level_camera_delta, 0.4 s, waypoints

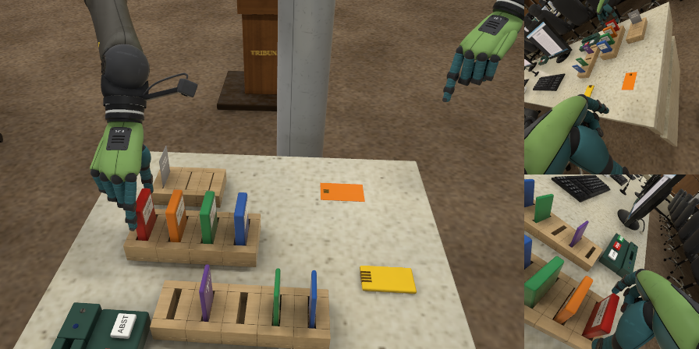R -207 494 571, 4 100 -2, -9 -2 -100, 52, tips 15 1 124, 15 92 125, 6 44 70, -10 41 62, -22 40 56. L 384 397 795, 4 100 4, 80 -6 60, 72, tips 15 12 123, 15 -105 124, 6 -44 74, -10 -40 66, -21 -39 60. Camera 581, -1 60 80, 100 1 0

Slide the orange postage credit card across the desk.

R500482501500500500501t499500500i500500500m500500504r500500503l500500503 L500500500500500500499t500500500i500500501m500500500r500500500l500500500
